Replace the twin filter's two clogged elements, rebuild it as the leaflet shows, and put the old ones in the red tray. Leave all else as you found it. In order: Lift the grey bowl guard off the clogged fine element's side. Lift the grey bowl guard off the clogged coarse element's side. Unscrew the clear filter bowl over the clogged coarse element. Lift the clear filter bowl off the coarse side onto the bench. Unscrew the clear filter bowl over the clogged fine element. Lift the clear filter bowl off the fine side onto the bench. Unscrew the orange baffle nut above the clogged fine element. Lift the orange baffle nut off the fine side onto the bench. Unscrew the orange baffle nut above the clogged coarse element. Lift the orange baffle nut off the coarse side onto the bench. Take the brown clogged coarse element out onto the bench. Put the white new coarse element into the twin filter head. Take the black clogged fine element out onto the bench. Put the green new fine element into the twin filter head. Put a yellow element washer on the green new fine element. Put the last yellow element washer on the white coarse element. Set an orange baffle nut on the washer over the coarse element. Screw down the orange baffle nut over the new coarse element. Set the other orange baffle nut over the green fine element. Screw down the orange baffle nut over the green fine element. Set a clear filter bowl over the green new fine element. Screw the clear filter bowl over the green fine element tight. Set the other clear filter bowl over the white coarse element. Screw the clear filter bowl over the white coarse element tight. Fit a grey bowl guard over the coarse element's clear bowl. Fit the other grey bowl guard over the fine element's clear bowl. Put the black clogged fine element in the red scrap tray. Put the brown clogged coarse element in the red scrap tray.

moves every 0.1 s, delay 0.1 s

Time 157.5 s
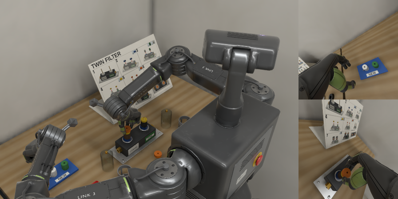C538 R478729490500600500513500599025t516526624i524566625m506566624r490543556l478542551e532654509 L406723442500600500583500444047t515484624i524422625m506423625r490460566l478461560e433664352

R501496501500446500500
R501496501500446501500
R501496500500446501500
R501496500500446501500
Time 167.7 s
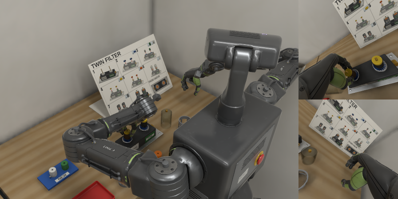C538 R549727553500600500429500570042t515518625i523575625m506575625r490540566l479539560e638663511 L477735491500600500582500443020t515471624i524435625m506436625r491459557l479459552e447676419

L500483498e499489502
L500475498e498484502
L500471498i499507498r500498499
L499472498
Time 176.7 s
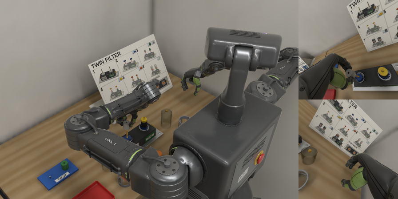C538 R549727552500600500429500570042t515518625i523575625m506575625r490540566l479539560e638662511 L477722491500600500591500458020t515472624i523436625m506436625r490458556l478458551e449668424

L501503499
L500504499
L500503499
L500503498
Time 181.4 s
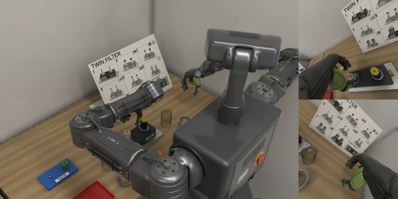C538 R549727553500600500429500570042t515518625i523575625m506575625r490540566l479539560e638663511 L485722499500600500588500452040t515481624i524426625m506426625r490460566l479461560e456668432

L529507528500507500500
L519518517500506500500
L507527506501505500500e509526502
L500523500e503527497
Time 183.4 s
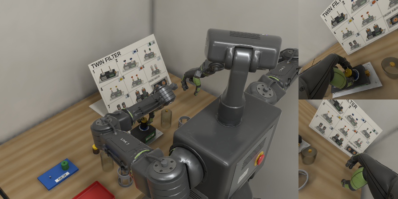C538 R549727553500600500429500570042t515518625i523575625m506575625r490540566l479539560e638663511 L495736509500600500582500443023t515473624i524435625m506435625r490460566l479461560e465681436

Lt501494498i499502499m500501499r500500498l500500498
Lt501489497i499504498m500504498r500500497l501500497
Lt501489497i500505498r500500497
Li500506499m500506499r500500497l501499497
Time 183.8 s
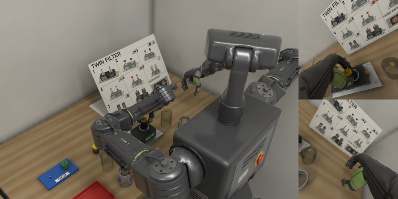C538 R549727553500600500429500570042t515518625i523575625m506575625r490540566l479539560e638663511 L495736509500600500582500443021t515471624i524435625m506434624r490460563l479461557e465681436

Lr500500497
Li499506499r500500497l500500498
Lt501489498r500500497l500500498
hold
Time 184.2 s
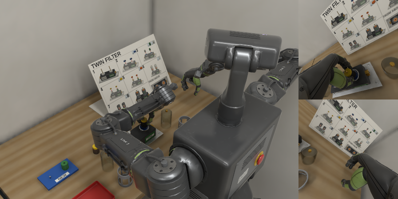C538 R549727553500600500429500570042t515518625i523575625m506575625r490540566l479539560e638663511 L495736509500600500582500443020t515471624i524436625m506435625r490460560l479460554e465681436

L500498499r500499497l500499498
L500495499
L500490498
L500482498t501490497r499499499l500499498
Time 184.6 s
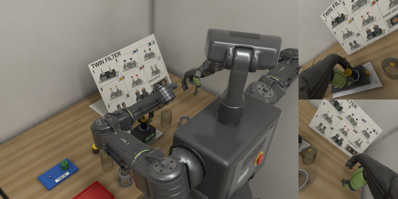C538 R549727553500600500429500570042t515518625i523575625m506575625r490540566l479539560e638663511 L495734509500600500582500443020t515471624i524436625m506435625r490459557l479459552e465681436

L500475498
L500472498r500499499
L498472497r500498499
L487476491t501489497e488481495
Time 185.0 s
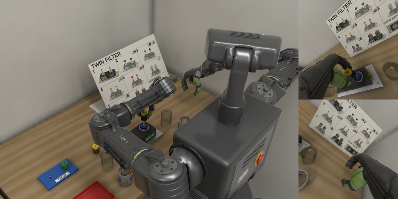C538 R549727553500600500429500570042t515518625i523575625m506575625r490540566l479539560e638663511 L494722508500600500582500443020t515471624i524436625m506435625r490458556l478458551e464676436

L474482484e477476486
L463490477e469484475
L458498473e468496469
L455503472e468500464
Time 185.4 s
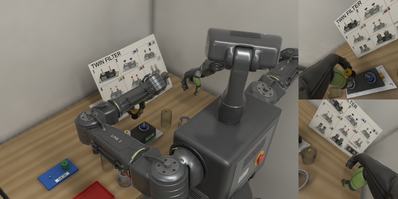C538 R549727553500600500429500570042t515518625i523575625m506575625r490540566l479539560e638663511 L480719501500600500582500443020t515471624i524436625m506435625r490457556l478458551e451669427

L455505472e471501463
L458510473e476504464
L460519475e481513465
L461524476e484517464
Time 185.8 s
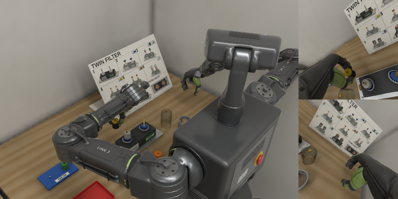C538 R549727553499600500429500570042t515518625i523575625m506575625r490540566l479539560e639663511 L462724490500600500582500443020t515471624i524436625m506435625r490457556l478458551e440672410

L461527476e486515464
L462528476e489512466
L462528477e491510467
L462528477e493509469
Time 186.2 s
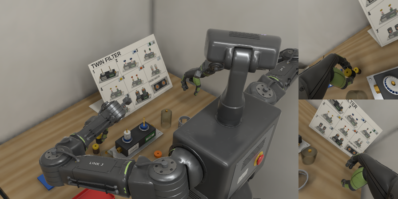C538 R549727553500600500429500570042t515518625i523575625m506575625r490540566l479539560e639663511 L445736480500600500582500443020t515471624i524436625m506435625r490457556l478458551e435677395

L465530478e495509471
L475533484
L485533490
L493526495
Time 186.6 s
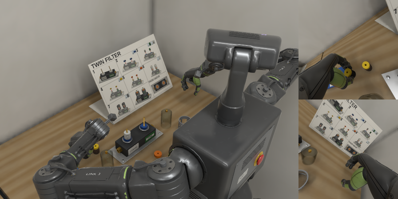C538 R549727553500600500429500570042t515518625i523575625m506575625r490540566l479539560e639663511 L434752473500600500582500443020t515471624i524436625m506435625r490457556l478458551e434683387

L498513498
L501504499
hold
hold
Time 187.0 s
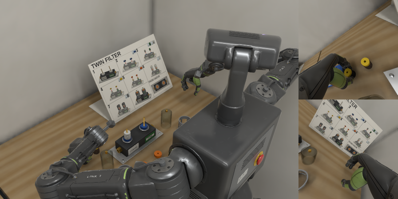C538 R549727553500600500429500570042t515518625i523575625m506575625r490540566l479539560e639663511 L433754473500600500582500443020t515471624i524436625m506435625r490457556l478458551e435685387

hold
Lt500492498i499504499m500505498
Lt500497500i500501500m500502500
Lt500501500i500499500m500499500
Lt500503500i500497500m500497500
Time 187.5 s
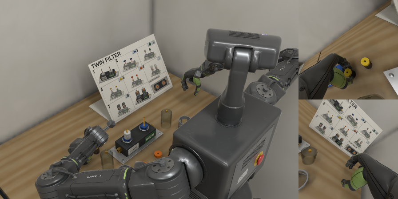C538 R549727553500600500429500570042t515518625i523575625m506575625r490540566l479539560e639663511 L433754473500600500582500443022t515472624i524435625m506435625r490457556l478458551e435685387

L500499499t500505500i500495500m500495500
Lt500507500i500493500m500493500r500502504l500501504
Lt500505500m500495500r500501504l500501503
Lr500502507l501502505
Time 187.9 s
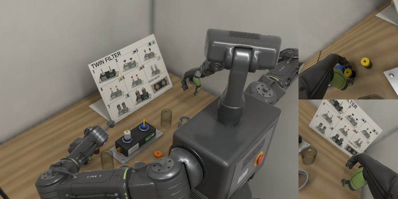C538 R549727553500600500429500570042t515518625i523575625m506575625r490540566l479539560e639663511 L433754473500600500582500443036t515479624i524428625m506428625r490459559l478459553e435685387

Ll500500503
Lr500500503l500500503
L500498499t500506500i500495500m500495500r500500502l500500502
L500495499t500508500i500492500m500492500r500500502
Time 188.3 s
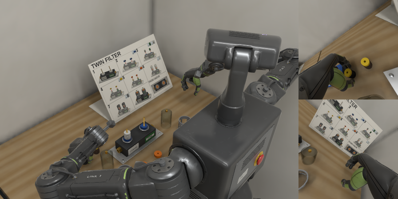C538 R549727553500600500429500570042t515518625i523575625m506575625r490540566l479539560e639663511 L433754473500600500582500443038t515480624i524427625m506427625r490459564l478460557e435685387

L500491499m500493500l501500501
L500487498r500500501l501500501
L499484498r500500501
L492480495l500501501
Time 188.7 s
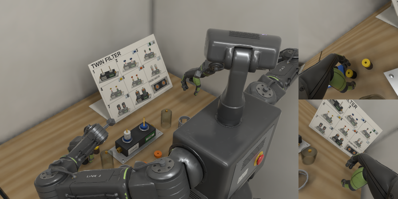C538 R549727553500600500429500570042t515518625i523575625m506575625r490540566l479539560e639663511 L433750473500600500582500443053t515487624i524419625m507419625r490460565l479460558e434683386

L484478490e494484488
L471483483e494485480
L463492479e496491477
L466501481e498495480
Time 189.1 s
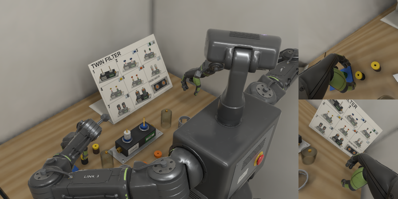C538 R549727553500600500429500570042t515518625i523575625m506575625r490540566l479539560e639663511 L422743467500600500582500443053t515487624i524419625m507419625r490460566l478461559e432677378

L476506486
L487505492
hold
L500499499
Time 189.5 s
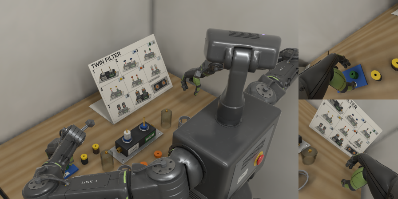C538 R549727553500600500429500570042t515518625i523575625m506575625r490540566l479539560e639663511 L415745464500600500582500443053t515487624i524419625m507419625r490460566l478461559e432677375

hold
L500500498t500494500i500506500m500506500
L500505498t500488500i500512500m500512500
L500510499t500488500i500512500m500512500
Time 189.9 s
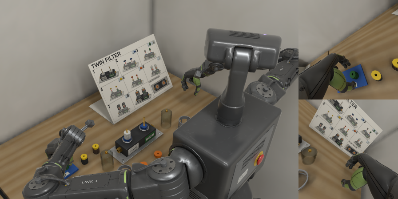C538 R549727553500600500429500570042t515518625i523575625m506575625r490540566l479539560e639663511 L415745464500600500582500443047t515484624i524423625m506422625r490460566l478461559e432677375

L501513499t500489500i500512500m500512500
L501513499t500492500i500505500m500506500
L500509499t500497500i500504500m500504500
L500506499t501500499m500502499
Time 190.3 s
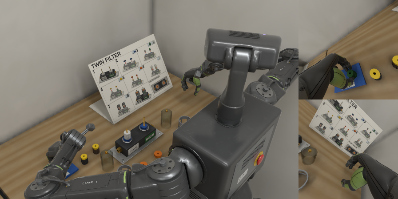C538 R549727553500600500429500570042t515518625i523575625m506575625r490540566l479539560e639663511 L415751464500600500582500443023t515473625i524435626m506435626r490460566l478461559e432680375

Lt501495498i499504499m500504498r500500499l500500499
Lt501489497i499506498m500505498r500500497l501500497
Lt501487497i499506498m500506498
Lr500500497l501499497
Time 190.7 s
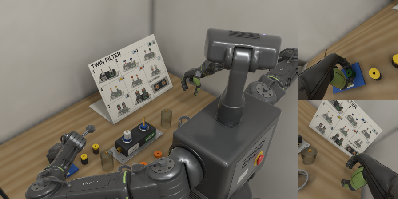C538 R549727553500600500429500570042t515518625i523575625m506575625r490540566l479539560e639663511 L415752464500600500582500443021t515472624i524437625m507436625r490460564l479461557e432681376

Lr500500497
Lr500500497l500499498
Lt501489497r500500497l500500498
hold
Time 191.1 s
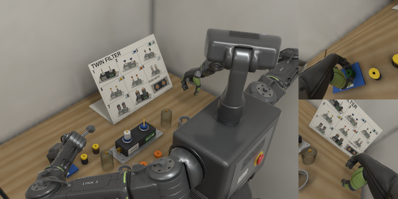C538 R549727553500600500429500570042t515518625i523575625m506575625r490540566l479539560e639663511 L415752464500600500582500443020t515472624i524436625m507436625r490460560l479460554e432681376

Lr500499497l500499498
L500496499
L500491499
L500482499r500499498l500499499
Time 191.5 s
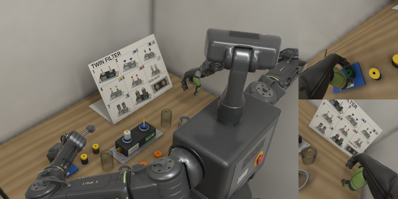C538 R549727553500600500429500570042t515518625i523575625m506575625r490540566l479539560e639663511 L415750464500600500582500443020t515472624i524436625m507436625r490459558l479459552e432680375

L502476499
L512472504500499500500
L523471512500498500500r499499499e498488514
L534475519500498500500e500492525
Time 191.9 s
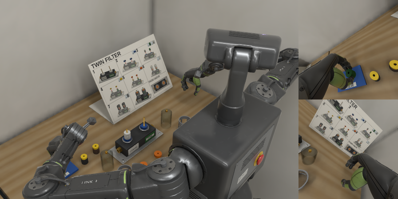C538 R549727552500600500429500570042t515518625i523575625m506575625r490540566l479539560e639663511 L420739466500600500583500445020t515472624i524436625m507436625r490458556l478458551e431676377

L541480523500498500500e502495532
L545482525500497500500
L545482524500497500500
L545481524500497500500
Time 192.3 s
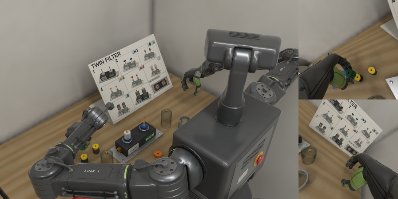C538 R549727553500600500429500570042t515518625i523575625m506575625r490540566l479539560e639663511 L439731477500600500585501448020t515472624i524436625m507436625r490457556l478458551e433674391

L544482524e512495542
L544483524500498500500e515494543
L543483524500497500500e519494544
L544483524500497499500e522495543
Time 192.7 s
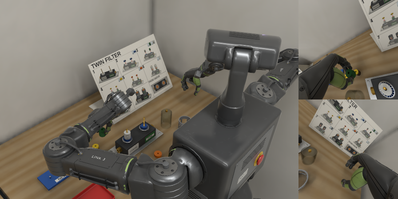C538 R549727553500600500429500570042t515518625i523575625m506575625r490540566l479539560e639663511 L460723489500600500588500452020t515472624i524436625m507436625r490457556l478458551e440672409

L544485524500497499500e526496543
L546489525500497500500e530497543
L546493525500498500500
L547496525500498500500
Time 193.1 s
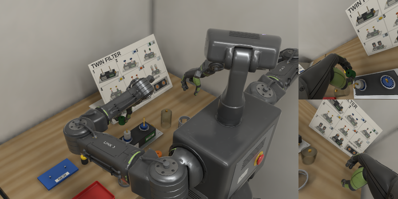C538 R549727553500600500429500570042t515518625i523575625m506575625r490540566l479539560e639663511 L477720499500600500589500455020t515472624i524436625m507436625r490457556l478458551e452671427

L545498524500497500500e538490536
L538503520e535490530
L527507515501498500500e527497520
L515507507e517505511
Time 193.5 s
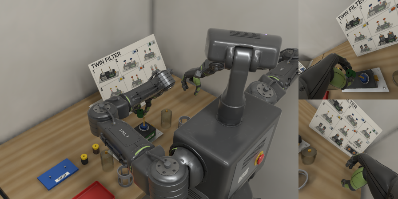C538 R549727553500600499429500570042t515518625i523575625m506575625r490540566l479539560e638663511 L495722509500600500591500458020t515472624i524436625m507436625r490457556l478458551e466669439

Le506501504
L499499498
hold
hold
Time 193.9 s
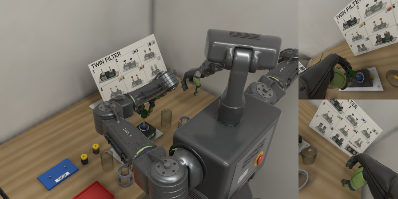C538 R549727552500600500429500570042t515518625i523575625m506575625r490540566l479539560e638663511 L495722509500600500591500459020t515472624i524436625m507436625r490457556l478458551e467669440

L500501499
L500503499
L500504499
L500503499
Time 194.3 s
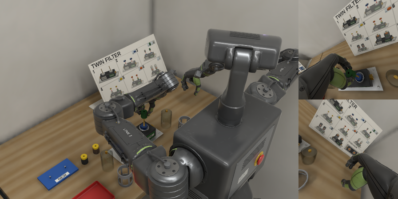C538 R549727553500600500429500570042t515518625i523575625m506575625r490540566l479539560e638663511 L495724509500600500591500458020t515472624i524436625m507436625r490457556l478458551e468670440

L500502498
L500502498
hold
hold
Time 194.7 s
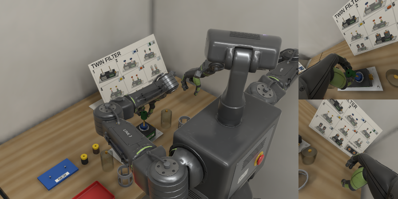C538 R549727553500600500429500570042t515518625i523575625m506575625r490540566l479539560e638663511 L495725509500600500591500458020t515472624i524436625m507436625r490457556l478458551e468671440

hold
L500506498
L500513498
L500515499
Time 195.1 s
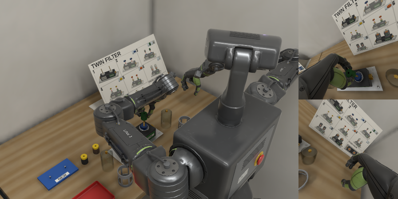C538 R549727553500600500429500570042t515518625i523575625m506575625r490540566l479539560e638663511 L495728509500600500591500459020t515472624i524436625m507436625r490457556l478458551e468672440

L500514499
L501515499e504514499
L501514498e504518498
L500510498e504514499
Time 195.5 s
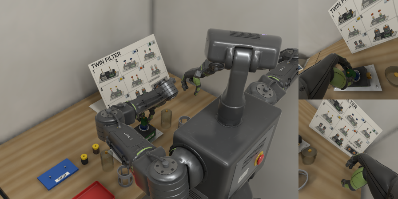C538 R549727553500600500429500570042t515518625i523575625m506575625r490540566l479539560e638663511 L495734509500600500591500458020t515472624i524436625m507436625r490457556l478458551e469678439

L499507499
L500502499t500489497i499506498
hold
hold
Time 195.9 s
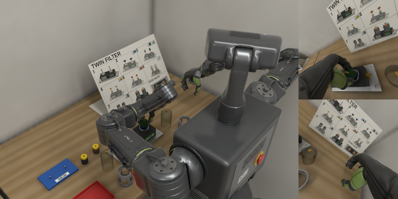C538 R549727553500600500429500570042t515518625i523575625m506575625r490540566l479539560e638663511 L495736509500600500591500458020t514472624i524437625m507436625r490457556l478458551e469680439

hold
Lt500494499i499503500m500503500
L500499498t501500500i500499500m500501500
Lt500502500i500498500m500498500
L500499498t500504500i500496500m500496500
Lt500506500i500493500m500492500r500501502l500501501
Lr501503503l500500503
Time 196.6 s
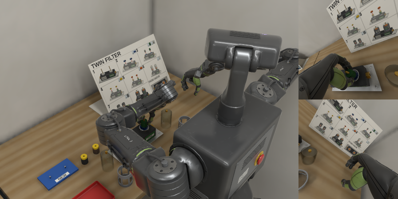C538 R549727553500600500429500570042t515518625i523575625m506575625r490540566l479539560e638663511 L495736509500600500591500458030t514476624i524432625m507431625r490458556l478458551e469680439

Lt500502500i500496500r500502506l500501503
Lr500501504l501503504
Lr500500503l501502505
Lr500500502
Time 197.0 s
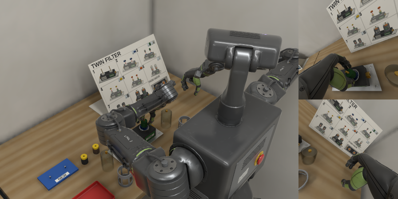C538 R549727553500600500429500570042t515518625i523575625m506575625r490540566l479539560e638663511 L495736509500600500591500458036t514479624i524428625m507427625r490460562l479461557e469680439

L500498499t501506500i500494500m500494500r500500502
L500495499t501509500i500491500m500492500r500500502l500500502
L500490499r500500502
L500479498t500504500r500500502
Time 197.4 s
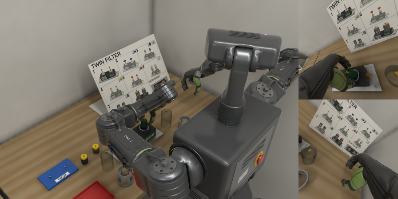C538 R549727553500600500429500570042t515518625i523575625m506575625r490540566l479539560e638663511 L495735509500600500591500458049t515485624i524421625m507421625r490460564l478461559e469679439

L498470497
L488470491500501500500
L476478484500502500500
L465488478500503500500e468491477
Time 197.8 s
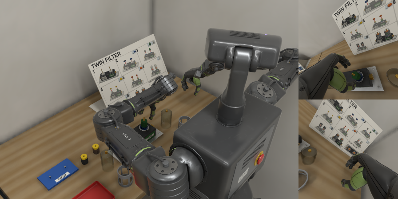C538 R549727553499600500429500570042t515518625i523575625m506575625r490540566l479539560e638663511 L491724507500600500591500458053t515487624i524419625m507419625r490460566l478461560e463674436

L458495474500503500500e465495470
L456499472500503500500e466498466
L456500472500503500500e467498462
L457502473500503500500e471498462
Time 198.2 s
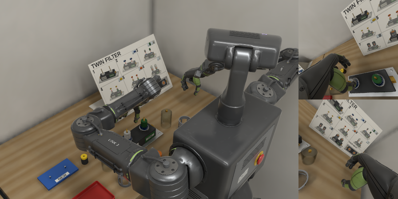C538 R549727553500600500429500570042t515518625i523575625m506575625r490540566l479539560e638663511 L474722497500600500588500453053t515487624i524419625m507419625r490460566l478461560e447672421

L458505473500503500500e475501461
L459511474500503500500e479502462
L458516474500503500500
L459519475500503500500
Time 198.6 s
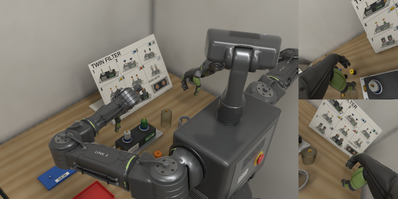C538 R549727553500600500429500570042t515518625i523575625m506575625r490540566l479539560e639663511 L455726486500600500586500449053t515487624i524419625m507419625r490460566l478461560e437673404

L460520475500503500500
L463524476500503500500
L468528479500503500500
L477530486500503500500e498508482
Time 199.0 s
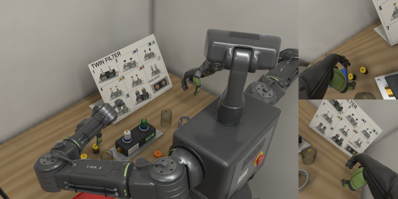C538 R549727553500600500429500570042t515518625i523575625m506575625r490540566l479539560e639663511 L439736476500600500584500445053t515487624i524419625m507419625r490460566l478461560e433677389

L486528491500502500500
L494516496
hold
L500499499
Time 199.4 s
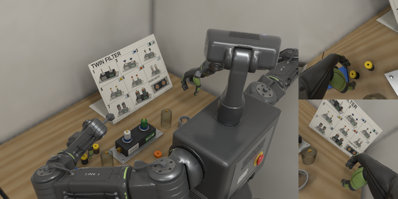C538 R549727553500600500429500570042t515518625i523575625m506575625r490540566l479539560e639663511 L433746473500600500582500443053t515487624i524419625m507419625r490460566l478461560e433680386

hold
L500500498t500493500i500506500m500506500
L500503498t500487500i500512500m500512500
L500507499t500488500i500512500m500512500
L500509499t500490500i500512500m500512500
